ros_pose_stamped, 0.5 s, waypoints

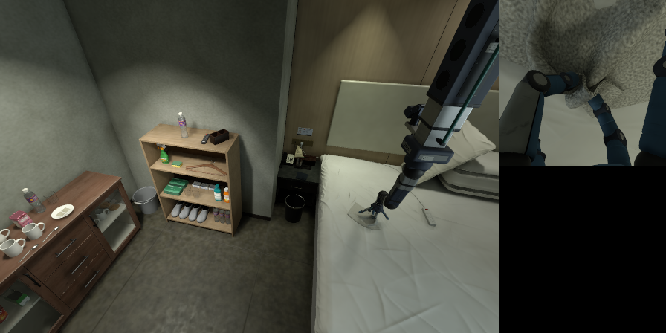R 294 -77 26, 0 -1 -100, 98 -18 0, 19, tips 0 -18 147, 110 0 133, 0 17 147, -112 0 132. Base. Camera -1165 757 1529, 79 13 -60, 16 -99 0
pose: {position: {x: 0.2942, y: -0.0770, z: 0.0261}, orientation: {x: 0.768, y: 0.640, z: -0.001, w: 0.002}}
gripper: {position: 0.0188}
thumb: {thumb_x: 0.0000, thumb_y: -0.0176, thumb_z: 0.1468}
index: {index_x: 0.1103, index_y: -0.0001, index_z: 0.1330}
middle: {middle_x: 0.0001, middle_y: 0.0172, middle_z: 0.1466}
ring: {ring_x: -0.1116, ring_y: -0.0001, ring_z: 0.1319}
base: {forward: 0.0000, left: 0.0000, turn_left: 0.000}

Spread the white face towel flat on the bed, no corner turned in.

pose: {position: {x: 0.2945, y: -0.0771, z: 0.0261}, orientation: {x: 0.768, y: 0.640, z: -0.001, w: 0.002}}
gripper: {position: 0.0123}
thumb: {thumb_x: 0.0000, thumb_y: -0.0131, thumb_z: 0.1468}
index: {index_x: 0.1152, index_y: 0.0000, index_z: 0.1285}
middle: {middle_x: 0.0001, middle_y: 0.0136, middle_z: 0.1467}
ring: {ring_x: -0.1142, ring_y: -0.0001, ring_z: 0.1295}
base: {forward: -0.0002, left: -0.0001, turn_left: 0.000}
